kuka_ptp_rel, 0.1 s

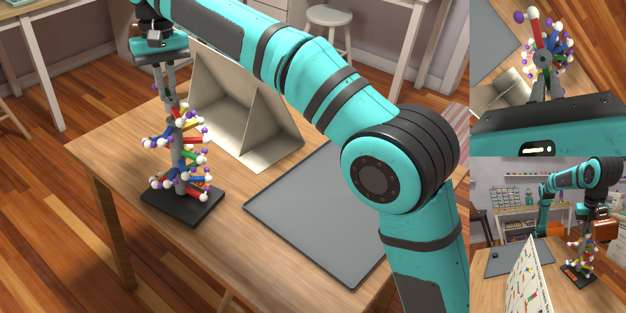R joints -13 25 60 6 108 25, 822 196 1040, -24 5 -97, 18 98 0, 11. Camera 107 462 1524, 64 -39 -66, -52 -86 0

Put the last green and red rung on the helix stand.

PTP_REL {A1 0.00, A2 -0.03, A3 0.19, A4 -0.01, A5 -0.16, A6 -0.01}
GRIP(0.0)
